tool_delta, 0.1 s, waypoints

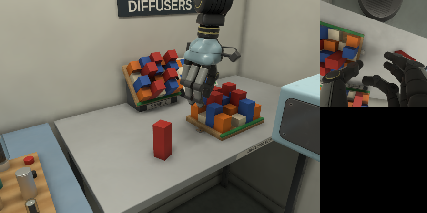R 118 263 690, -8 100 2, -67 -4 -74, 57, tips 0 -41 176, 30 37 178, 0 39 179, -30 -17 149. Base. Camera 1286, -1 40 92, 100 2 0

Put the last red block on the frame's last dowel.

R481592500500500493499t500500500i500499500m500500500r500500499 B500500500
